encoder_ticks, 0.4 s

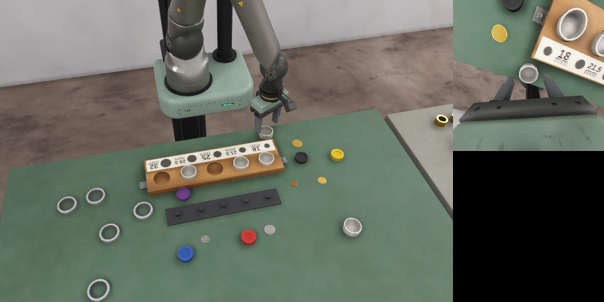R joints -15 17 28 140 -19 26 33, 282 209 48, 0 0 -100, 44 -90 0, 62. Torso joints 555. Base. Camera 1066 -98 919, -62 14 -77, 22 98 0
1880,2241,2372,3644,1832,2344,2428,62,555,0,0,2048

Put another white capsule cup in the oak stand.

1865,2261,2353,3645,1810,2324,2446,62,555,0,0,2048
